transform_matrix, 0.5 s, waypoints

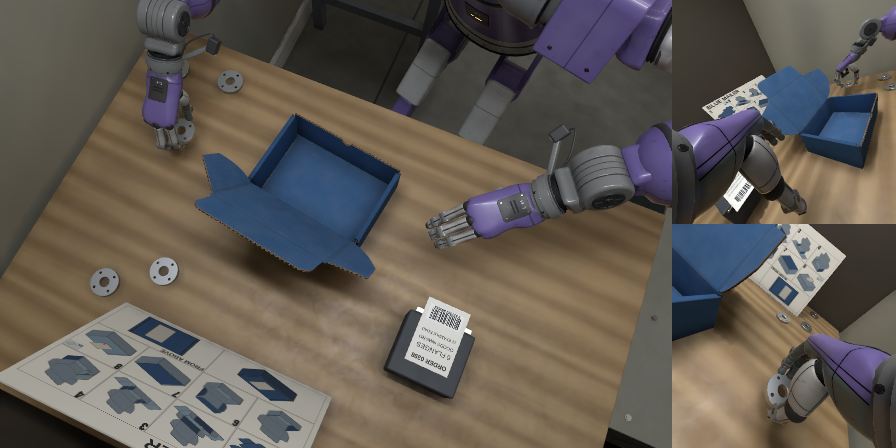R 538 -331 856, 1 1 -100, 94 35 1, 46, tips 15 14 124, 23 74 125, 6 76 126, -10 43 56. L 398 201 965, 12 -29 -95, -84 49 -25, 89, tips 15 5 124, 21 -99 125, 4 -99 125, -13 -99 122. Base. Camera 724 207 1792, -23 -19 -96, -61 79 -1
right matrix: -0.354 0.935 0.013 0.538 0.935 0.354 0.007 -0.331 0.002 0.014 -1.000 0.856; gripper: 0.046; thumb: 0.015 0.014 0.124; index: 0.023 0.074 0.125; middle: 0.006 0.076 0.126; ring: -0.010 0.043 0.056
left matrix: -0.536 -0.836 0.119 0.398 -0.825 0.489 -0.285 0.201 0.180 -0.251 -0.951 0.965; gripper: 0.089; thumb: 0.015 0.005 0.124; index: 0.021 -0.099 0.125; middle: 0.004 -0.099 0.125; ring: -0.013 -0.099 0.122
base: 0.000 0.000 0.000

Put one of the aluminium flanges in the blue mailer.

right matrix: -0.355 0.935 0.014 0.497 0.935 0.354 0.006 -0.277 0.001 0.015 -1.000 0.905; gripper: 0.031; thumb: 0.016 0.028 0.123; index: 0.023 0.068 0.124; middle: 0.006 0.066 0.123; ring: -0.010 0.042 0.056
left matrix: -0.536 -0.835 0.119 0.397 -0.825 0.489 -0.285 0.201 0.180 -0.252 -0.951 0.965; index: 0.021 -0.098 0.125; ring: -0.013 -0.100 0.122
